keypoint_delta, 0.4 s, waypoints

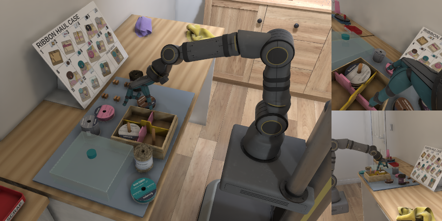R -100 644 732, -9 94 -32, -98 -3 19, 58, tips 13 -10 103, 13 85 105, 5 37 62. Base. Camera 749, 0 67 74, 100 0 0

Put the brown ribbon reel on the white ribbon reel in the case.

R540508548446497473472497549t500500500i500504498m500500500 B500500500
